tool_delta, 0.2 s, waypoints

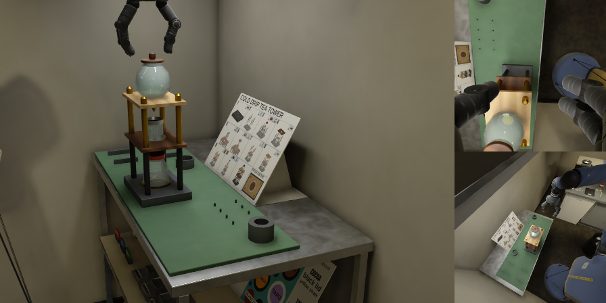R -201 150 1348, -1 100 1, -92 0 -40, 79, tips 0 -51 177, 15 50 178, -15 49 178. Base. Camera 643, 0 31 95, 100 -1 0

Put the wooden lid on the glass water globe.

R513505501500501500501t500500500i500500500m500501500 B500501500
